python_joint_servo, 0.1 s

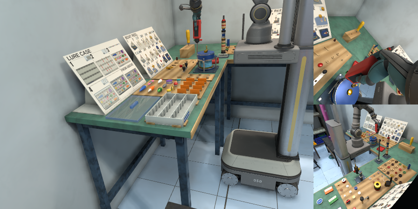R joints -1 9 23 110 -37 81 127, 406 34 1055, 1 1 -100, 0 -100 -1, 36, tips 12 13 104, 17 61 105, 3 62 105. Torso joints 586. Base. Camera 59 1432 1223, 40 -82 -42, -91 -39 -11
arm.servo_j([-0.012, 0.151, 0.405, 1.926, -0.644, 1.408, 2.212])
arm.gripper.move(0.036)
arm.move_thumb(0.012, 0.013, 0.104)
arm.move_index(0.017, 0.061, 0.105)
arm.move_middle(0.003, 0.062, 0.105)
torso.move(0.586)
base.move(0.000, 0.000, 0.000)

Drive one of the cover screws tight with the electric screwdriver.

arm.servo_j([-0.014, 0.157, 0.405, 1.927, -0.649, 1.408, 2.218])
arm.gripper.move(0.021)
arm.move_thumb(0.016, 0.050, 0.091)
arm.move_index(0.017, 0.036, 0.096)
arm.move_middle(0.003, 0.047, 0.100)
